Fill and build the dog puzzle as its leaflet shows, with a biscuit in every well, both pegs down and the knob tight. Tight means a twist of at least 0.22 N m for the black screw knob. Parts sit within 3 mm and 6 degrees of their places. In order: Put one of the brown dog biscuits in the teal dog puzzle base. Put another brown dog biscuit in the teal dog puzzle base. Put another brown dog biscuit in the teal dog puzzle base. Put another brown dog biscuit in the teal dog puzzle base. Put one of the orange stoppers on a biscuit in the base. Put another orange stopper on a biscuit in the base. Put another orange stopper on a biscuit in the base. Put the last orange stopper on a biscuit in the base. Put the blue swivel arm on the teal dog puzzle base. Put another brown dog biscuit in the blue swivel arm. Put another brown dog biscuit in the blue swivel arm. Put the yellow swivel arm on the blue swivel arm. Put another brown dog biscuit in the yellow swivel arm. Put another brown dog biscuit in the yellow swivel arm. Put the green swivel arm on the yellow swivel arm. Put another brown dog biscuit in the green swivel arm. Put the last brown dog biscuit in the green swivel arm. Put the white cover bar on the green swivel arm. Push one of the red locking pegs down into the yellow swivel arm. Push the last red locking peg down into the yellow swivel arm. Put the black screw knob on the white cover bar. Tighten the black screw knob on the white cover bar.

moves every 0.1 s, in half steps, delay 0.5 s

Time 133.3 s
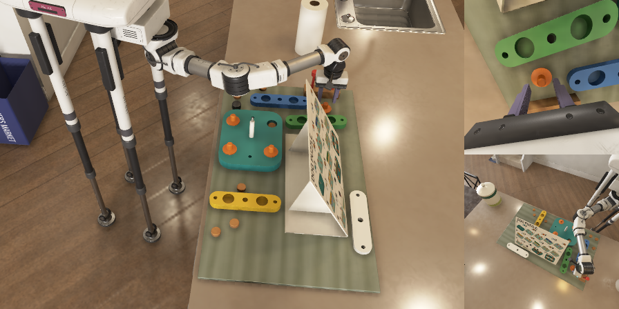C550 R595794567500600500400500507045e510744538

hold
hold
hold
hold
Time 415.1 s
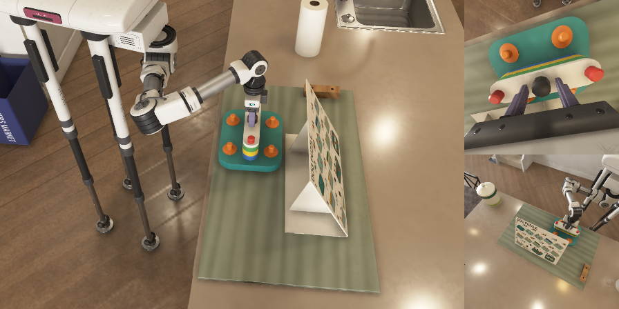C550 R523776525502600498506502600054e442743493

hold
hold
hold
hold
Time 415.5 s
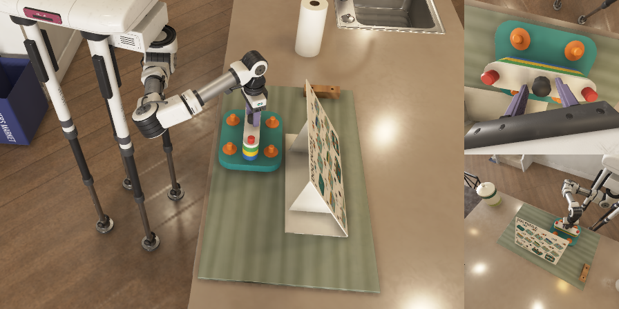C550 R523776525502600498460502592054e443747493

hold
hold
R500500500500500500496
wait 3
R500500500500500500496
hold
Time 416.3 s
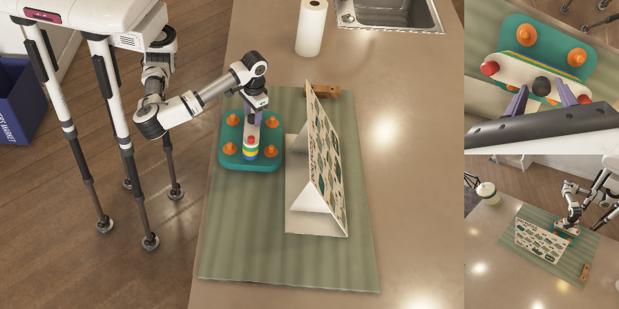C550 R523776525502600498449502586054e443748493

R500500500500500500496
hold
R500500500500500500496
hold
R500500500500500500496
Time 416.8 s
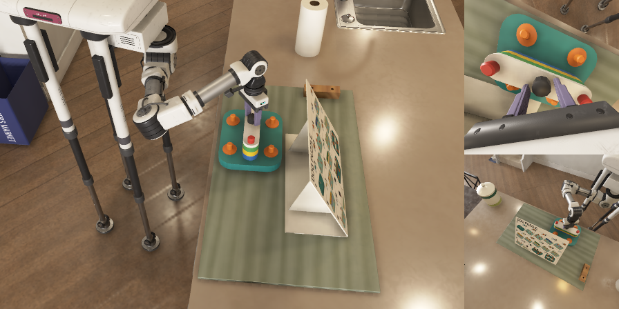C550 R523776525502600498449502586047e443748493

hold
R500500500500500500496
hold
hold
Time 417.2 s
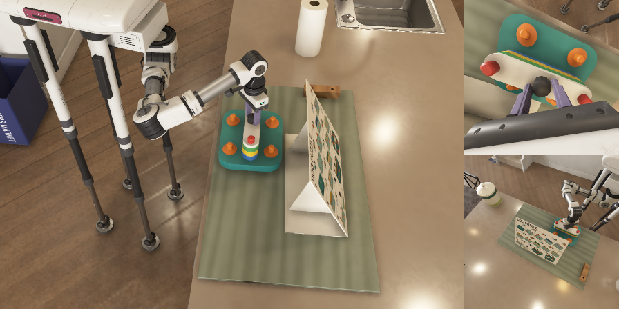C550 R523776525502600498449502586039e443748493

hold
R500500500500500500506
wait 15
R500500500500502500500
R500500500500510500500
R500500500500520500500
R500500500500500500500
hold
hold
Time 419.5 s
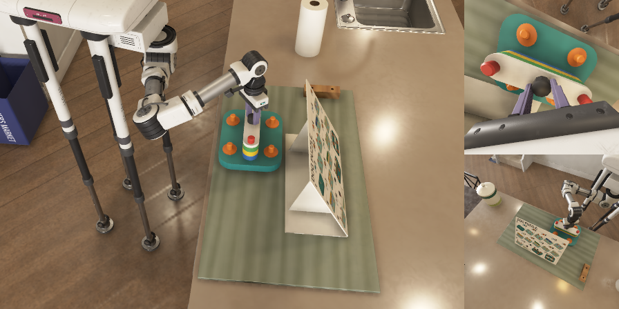C550 R523776525502600498449502586035e443748493

hold
hold
R500500500500498500519
hold
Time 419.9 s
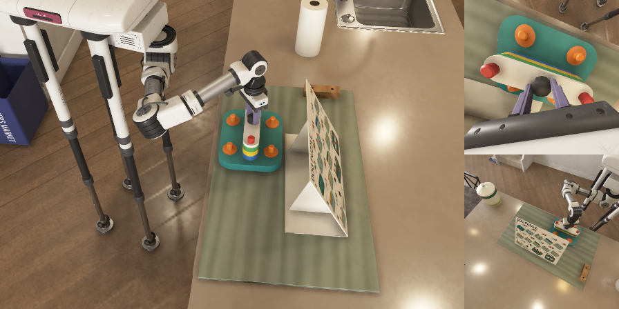C550 R523776525502600498452502587035e443747493

hold
hold
hold
hold
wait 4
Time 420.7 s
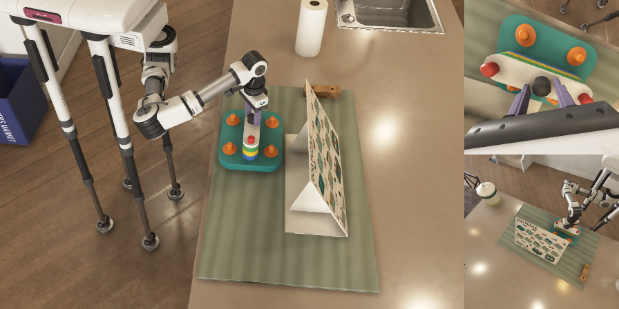C550 R523776525502600498451502587053e443747493

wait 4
R500484500500500500505e494474503
R500464500500500500515e489444508
R498446504502500501500e485420515
R495438509502500501525e483410523
R491438525502500501500e491430520
R487444541502500501520e501456514
R486456547502500501500
